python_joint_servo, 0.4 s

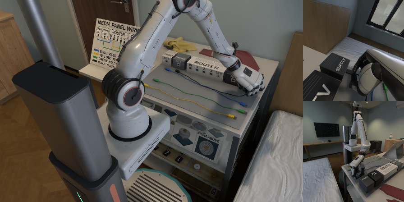R joints 17 40 104 -87 37 138, 659 -292 26, 30 -1 -95, -2 -100 0, 0, tips 22 55 153, 26 76 156, 9 64 89, -15 61 79, -31 59 72. Torso joints 545. Base. Camera -373 -469 797, 59 48 -65, 58 -81 -8
arm.servo_j([0.301, 0.702, 1.823, -1.517, 0.641, 2.408])
arm.gripper.move(0.000)
arm.move_thumb(0.022, 0.055, 0.153)
arm.move_index(0.026, 0.076, 0.156)
arm.move_middle(0.009, 0.064, 0.089)
arm.move_ring(-0.015, 0.061, 0.079)
arm.move_little(-0.031, 0.059, 0.072)
torso.move(0.545)
base.move(0.000, 0.000, 0.000)

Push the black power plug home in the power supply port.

arm.servo_j([0.297, 0.700, 1.820, -1.514, 0.640, 2.397])
arm.move_thumb(0.027, 0.074, 0.144)
arm.move_index(0.030, 0.058, 0.145)
arm.move_ring(-0.015, 0.062, 0.080)
